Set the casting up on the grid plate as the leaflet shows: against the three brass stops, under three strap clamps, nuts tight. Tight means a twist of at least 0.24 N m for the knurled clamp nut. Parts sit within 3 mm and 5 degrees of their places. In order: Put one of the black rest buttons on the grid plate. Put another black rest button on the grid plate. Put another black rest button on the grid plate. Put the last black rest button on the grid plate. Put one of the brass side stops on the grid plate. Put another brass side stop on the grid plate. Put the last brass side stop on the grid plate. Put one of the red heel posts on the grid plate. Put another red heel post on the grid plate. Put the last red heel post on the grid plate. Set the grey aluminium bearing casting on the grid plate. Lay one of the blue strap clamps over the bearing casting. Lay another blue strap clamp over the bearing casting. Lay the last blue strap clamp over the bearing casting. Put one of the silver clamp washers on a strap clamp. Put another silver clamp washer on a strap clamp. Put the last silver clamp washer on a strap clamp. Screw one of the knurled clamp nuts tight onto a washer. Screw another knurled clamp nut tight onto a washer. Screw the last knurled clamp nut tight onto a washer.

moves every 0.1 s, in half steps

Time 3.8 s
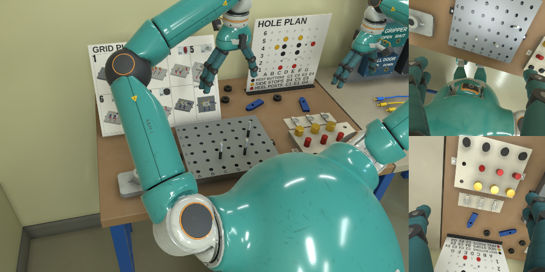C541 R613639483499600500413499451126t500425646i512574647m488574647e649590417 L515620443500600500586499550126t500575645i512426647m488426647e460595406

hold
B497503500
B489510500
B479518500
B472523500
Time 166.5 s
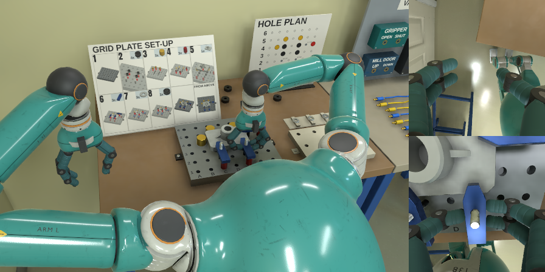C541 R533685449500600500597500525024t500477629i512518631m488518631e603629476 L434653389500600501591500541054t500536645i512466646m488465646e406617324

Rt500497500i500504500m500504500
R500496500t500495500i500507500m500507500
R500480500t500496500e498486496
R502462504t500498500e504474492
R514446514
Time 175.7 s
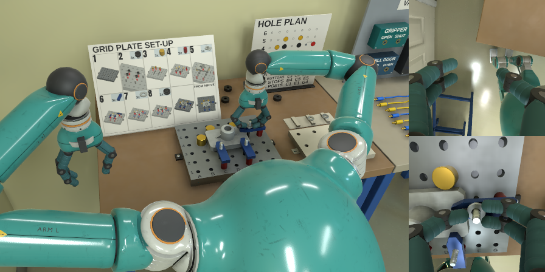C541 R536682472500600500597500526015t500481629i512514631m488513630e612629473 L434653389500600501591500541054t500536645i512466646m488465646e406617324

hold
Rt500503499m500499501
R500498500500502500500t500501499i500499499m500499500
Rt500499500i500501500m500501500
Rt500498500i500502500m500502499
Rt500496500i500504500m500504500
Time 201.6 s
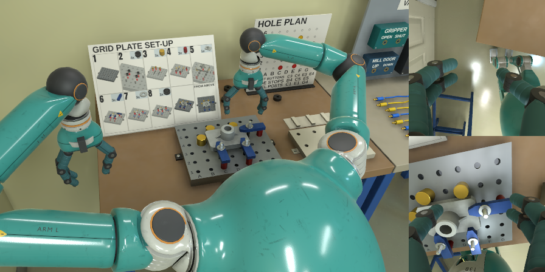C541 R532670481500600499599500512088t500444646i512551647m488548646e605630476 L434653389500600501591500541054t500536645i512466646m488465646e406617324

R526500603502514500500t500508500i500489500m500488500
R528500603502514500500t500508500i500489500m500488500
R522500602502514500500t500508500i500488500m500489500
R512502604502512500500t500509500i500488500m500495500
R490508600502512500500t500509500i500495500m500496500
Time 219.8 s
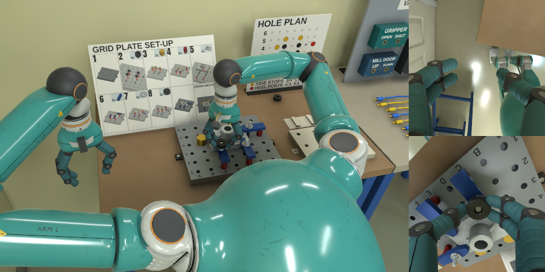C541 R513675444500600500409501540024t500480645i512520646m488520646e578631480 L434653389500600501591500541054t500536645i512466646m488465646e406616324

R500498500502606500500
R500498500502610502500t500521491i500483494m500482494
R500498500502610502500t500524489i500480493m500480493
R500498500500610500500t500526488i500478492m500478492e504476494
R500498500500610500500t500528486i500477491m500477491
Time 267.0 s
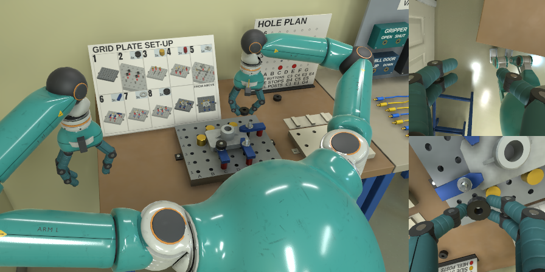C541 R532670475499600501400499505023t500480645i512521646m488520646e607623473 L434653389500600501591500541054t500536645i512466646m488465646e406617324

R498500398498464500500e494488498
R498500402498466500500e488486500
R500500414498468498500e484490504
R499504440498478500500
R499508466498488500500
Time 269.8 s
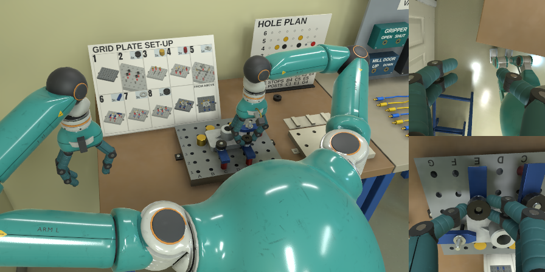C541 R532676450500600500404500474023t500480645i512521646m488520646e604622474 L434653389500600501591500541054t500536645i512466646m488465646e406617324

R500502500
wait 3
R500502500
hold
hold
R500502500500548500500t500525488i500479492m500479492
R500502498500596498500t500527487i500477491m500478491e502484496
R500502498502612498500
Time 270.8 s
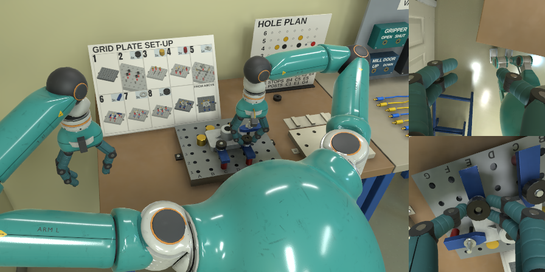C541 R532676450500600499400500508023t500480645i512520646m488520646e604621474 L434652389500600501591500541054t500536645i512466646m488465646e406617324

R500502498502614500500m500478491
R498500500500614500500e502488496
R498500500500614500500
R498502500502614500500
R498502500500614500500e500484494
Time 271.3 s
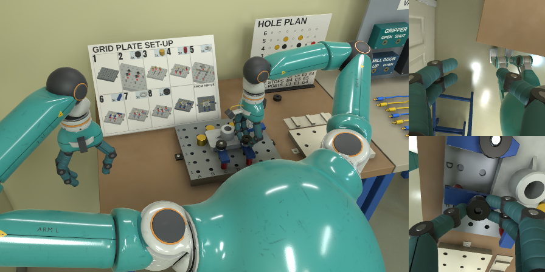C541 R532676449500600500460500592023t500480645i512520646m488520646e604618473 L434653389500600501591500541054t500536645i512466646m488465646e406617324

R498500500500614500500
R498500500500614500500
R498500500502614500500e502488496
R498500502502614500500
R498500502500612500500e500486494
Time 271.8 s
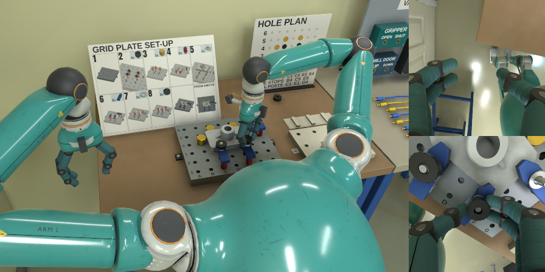C541 R532676449500600500562500579023t500480645i512520646m488520646e604614472 L434653389500600501591500541054t500536645i512466646m488465646e406617324

R498500502500612500500
R498500502500612500500
R500500502500612500500e498486492
R500500502502612500500
R500500502502612500500
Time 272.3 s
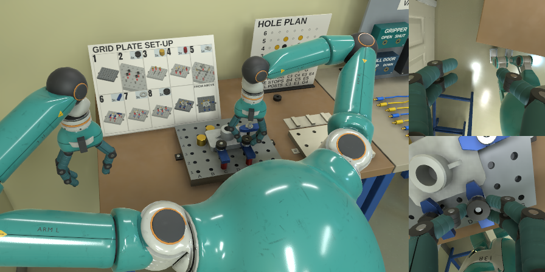C541 R531676450500600500599500484023t500480645i512520646m488520646e604611470 L434653389500600501591500541054t500536645i512466646m488465646e406617324

R500500502500614500500e502488494
R500500502500614500500
R502500502500614500500
R502500502500614500500e502486492
R502500500500612500500
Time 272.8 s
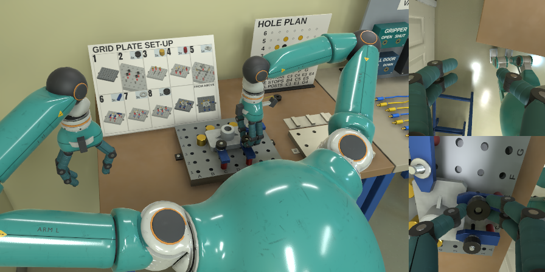C541 R532676450500600500533500406023t500480645i512520646m488520646e605608468 L434652389500600501591500541054t500536645i512466646m488465646e406617324

R502500500500614500500
R502500500500614500500e500486492
R502500500500612498500
R500500498500614498500
R500500498500606500500e500486492
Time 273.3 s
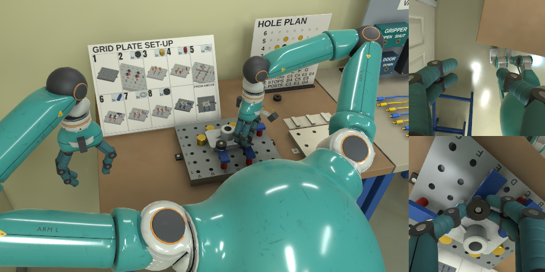C541 R532676450500600500433500426023t500480645i512520646m488520646e605605467 L434653389500600501591500541054t500536645i512466646m488465646e406616324

R500500498500566500500
hold
R500500500500504500500
hold
hold
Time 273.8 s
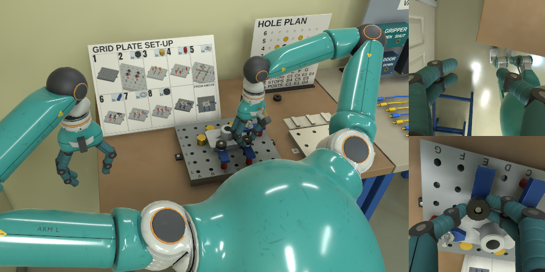C541 R532676450500600500414500449023t500480645i512520646m488520646e605603466 L434653389500600501591500541054t500536645i512466646m488465646e406617324

R500496500t500521491i500483494m500483494
R500494500500498500500t500507497i500494498m500494498
R500494500500494500500t500499500i500501500m500501500
R500494500500482500500t500498500i500502500m500502500
R500496500500446500500t500497500i500503500m500503500
R500500500500412500500m500503500
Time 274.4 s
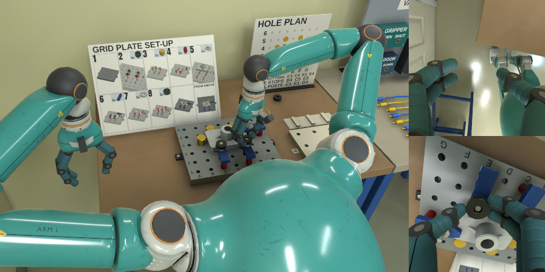C541 R532675450500600500426500433029t500477645i512523646m488522646e605604466 L434652389500600501591500541054t500536645i512466646m488465646e406617324

R500500502500396500500t500498500i500502500e500510506
R498500502500392500500i500501500
R498500500500392500500t500498500
R498500500500390500500i500501500e500510506
R500500500500390500500m500501500
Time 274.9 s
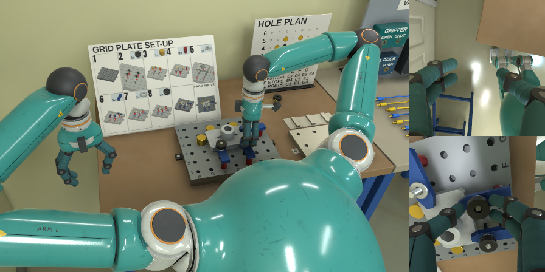C541 R532675450500600500518500402033t500474645i512524646m488525646e605607468 L434653389500600500591500541054t500536645i512466646m488465646e406617324

R500500500500392500500
R500502498498392500500e500512506
R498500498498392500500
R498500498500392500500
R500500500500392500500e500508504
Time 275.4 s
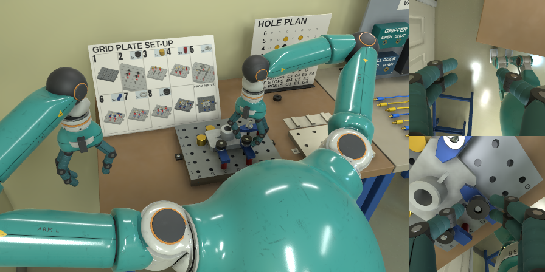C541 R532675450500600500593500464034t500474645i512525646m488525646e604611470 L434653389500600501591500541054t500536645i512466646m488465646e406617324

R500500500500390500500
R500500498500390500500
R500500498500392500500e498508504
R500500500498394500500
R500500500498394500500
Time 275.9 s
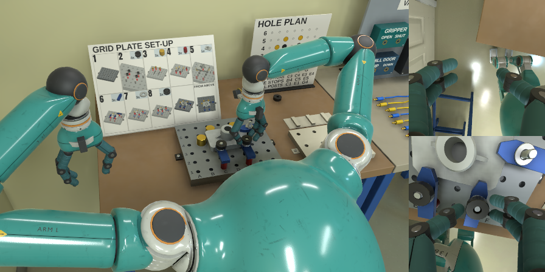C541 R532675450500600500579500562034t500474645i512525646m488525646e604613471 L434652389500600501591500541054t500536645i512466646m488465646e406617324

R502502498500392500500e502510504
R502500498500392500500
R502500500498392500500
R502500500498392500500e502512504
R502500500500392500500
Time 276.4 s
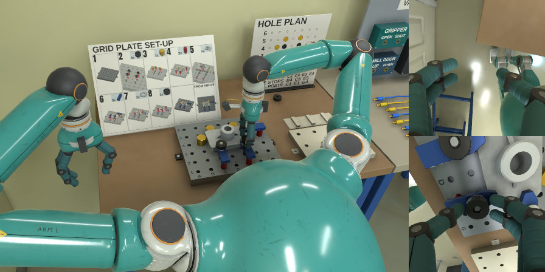C541 R532675449500600500488500599034t500474645i512525646m488525646e604617472 L434653389500600501591500541054t500536645i512466646m488465646e406617324

R502500500500392500500
R500500502498392500500e500512504
R500500502498390500500
R502500502500398500500
R502500500500438500500e502506502
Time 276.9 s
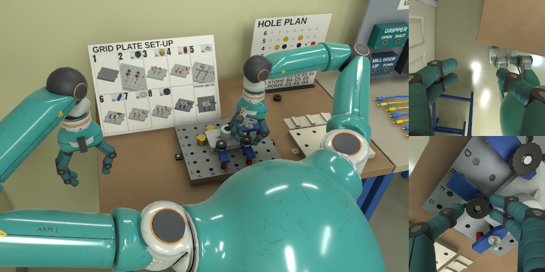C541 R533675450500600500410500543034t500474645i512525646m488525646e604621474 L434653389500600501591500541054t500536645i512466646m488465646e406617324

R500500500500478500500
hold
hold
R498500498t500504500i500496500m500496500
R498500498500502500500t500505500i500495500
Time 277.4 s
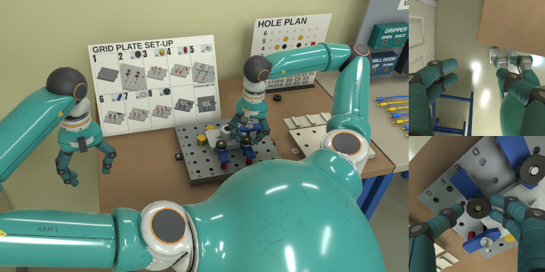C541 R532675450500600500406500534033t500474645i512525646m488525646e604620474 L434653389500600501591500541054t500536645i512466646m488465646e406617324

R500500498m500496500
R500500500500504500500t500505500i500495500m500496500
R500500500500512500500t500501500i500499500m500499500
R500500500500526500500t500511496i500492497m500492497
R500502498500558500500t500522490i500484493m500484494e500490496
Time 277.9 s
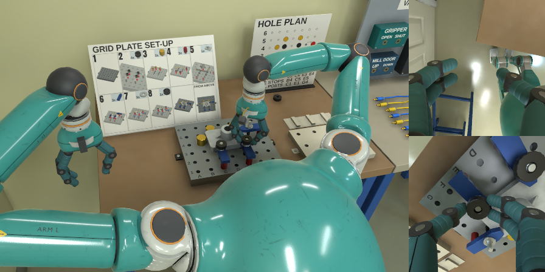C541 R532675449500600500410500543026t500478646i512521647m488522646e604620474 L434653389500600501591500541054t500536645i512466646m488465646e406617324

R500500500500590500500t500523490i500483494m500483494
R500500500502604500500t500520492i500485495m500485495
R498500500502608500500e500482494
R500498500500608500500t500522490i500483494m500483494
R500498500500608500500t500519492i500485495m500485495
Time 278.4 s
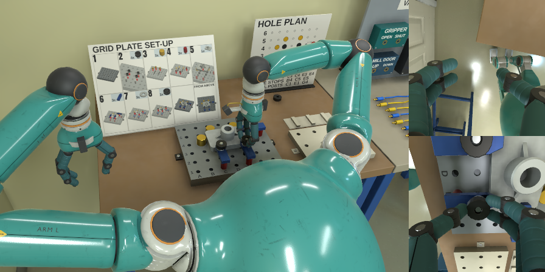C541 R532676449500600500482500598023t500480645i512520646m488520646e604616472 L434653389500600501591500541054t500536645i512466646m488465646e406617324

R500500500500608500500t500522490i500483494m500483494
R500500500502608500500t500525489i500480493m500481493e500486494
R500498502502608500500t500524489i500481493
R500498502500608500500t500525489
R500500502500608500500t500527487i500479492m500479492e502486494
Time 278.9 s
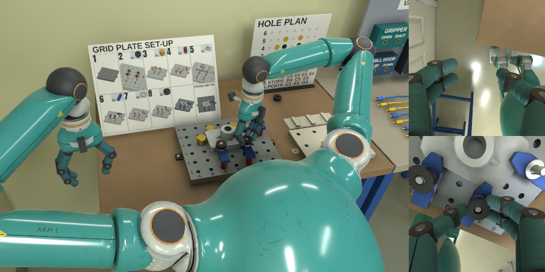C541 R532676449500600500575500566023t500480645i512519646m488520646e604614471 L434653389500600501591500541054t500536645i512466646m488465646e406617324

R500500500500608500500
R502498500500608500500
R502498500500606500500t500525489i500481493m500480493e504488494
R502500500502606500500t500526487i500480492
R502500500502606500500t500527487i500479492m500479492
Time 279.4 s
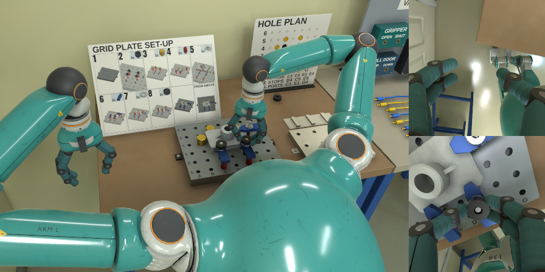C541 R532676450500600500596500471023t500480645i512519646m488520646e604611470 L434652389500600501591500541054t500536645i512466646m488465646e406617324

R502498500500606500500e498486492
R502498500500606500500
R500500500500608500500
R502500500500608500500e500486492
R502498500500608500500
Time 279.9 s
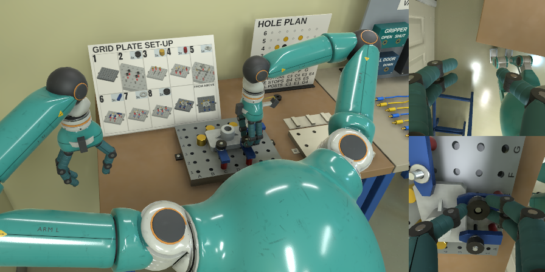C541 R532676450500600500526500404023t500480645i512519646m488520646e605607468 L434653389500600501591500541054t500536645i512466646m488465646e406617324

R500500500500608500500
R500500500500608500500e500488494
R500498500500608500500
R500498500500606500500
R500500500500600500500e500486492
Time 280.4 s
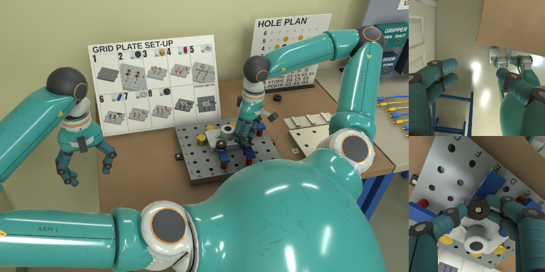C541 R532676450500600499432500427023t500480645i512519646m488520646e605605467 L434653389500600501591500541054t500536645i512466646m488465646e406617324

R500500500502562500500
R500498500502522498500
hold
R500500502500500500500
Rt500521491i500484494m500484494
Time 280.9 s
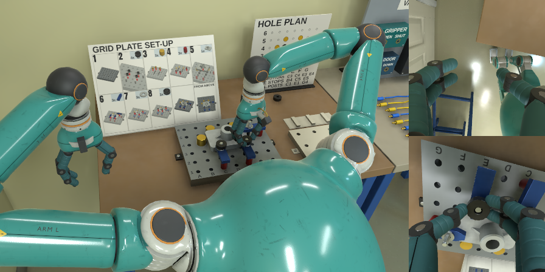C541 R533676450500600500414500449023t500480645i512519646m488520646e605603466 L434653389500600501591500541054t500536645i512466646m488465646e406616324

Rt500507498i500494499m500494499
R500498502500498500500t500499500i500501500m500501500
R500500500500494500500t500498500i500502500m500502500
R500500500500482500500t500497500i500503500m500503500
R500500502500446500500
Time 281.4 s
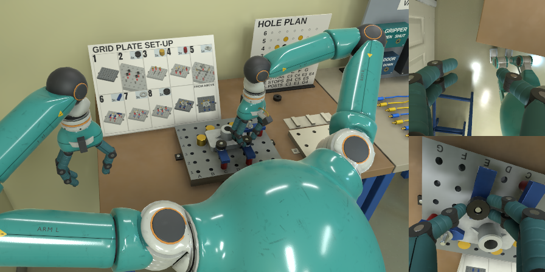C541 R532676450500600500418500443028t500477645i512522647m488523646e605603466 L434653389500600501591500541054t500536645i512466646m488465646e406616324

R500500502500412500500m500502500
R498500500500396500500e498510506
R498500500500392500500
R498500500500392500500t500499500i500501500
R500500500500392500500t500498500i500502500e496510504
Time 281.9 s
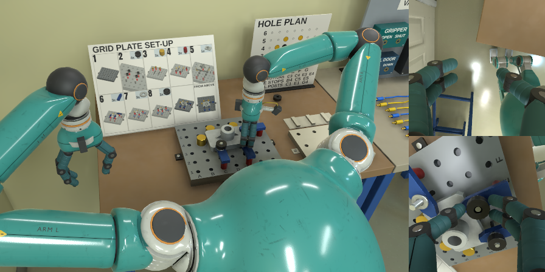C541 R532676450500600500497500400031t500476645i512523647m488525646e605607468 L434653389500600501591500541054t500536645i512466646m488465646e406617324

R500500500500392500500
R498500498500392500500m500501500
R498500498500392500500e496510506
R500500500500390498500
R500500500500390500500
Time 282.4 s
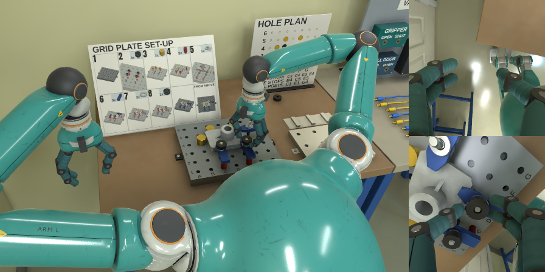C541 R532676450500600500584500446034t500474645i512525647m488525646e604610469 L434652389500600501591500541054t500536645i512466646m488465646e406617324

R498500498498392500500e498508504
R500500498498392500500
R500500498500392500500
R500500498500392500500
R500500498500394500500e498508504
